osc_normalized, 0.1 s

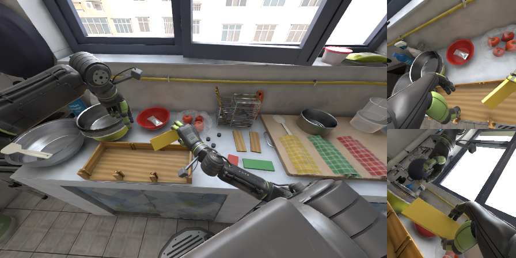R 488 -136 179, 78 14 -60, 59 12 80, 51, tips 15 14 124, 24 80 125, 7 80 125, -10 43 56, -22 42 51. L 542 36 271, -30 -2 -95, -95 1 30, 37, tips 15 -21 124, 23 -72 125, 6 -73 125, -10 -40 66, -21 -39 60. Base. Head -25 45. Camera 97 -35 612, 64 -30 -71, -42 -91 0

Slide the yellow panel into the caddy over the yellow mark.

[0.016, 0.075, 0.015, 0.007, -0.067, -0.037, 0.25, 0.000, 0.000, 0.000, 0.000, 0.000, 0.000, 0.000, 0.000, 0.000, 0.000, 0.000, 0.000, 0.000, 0.000, 0.000, 0.000, 0.000, 0.000, 0.000, 0.000, 0.000, 0.23, 0.000, 0.000, 0.000, 0.000, 0.000, 0.000, 0.000, 0.000, 0.000, 0.000, 0.000, 0.000, 0.000, 0.000, 0.000, 0.000, 0.000, 0.000, 0.000, 0.000]
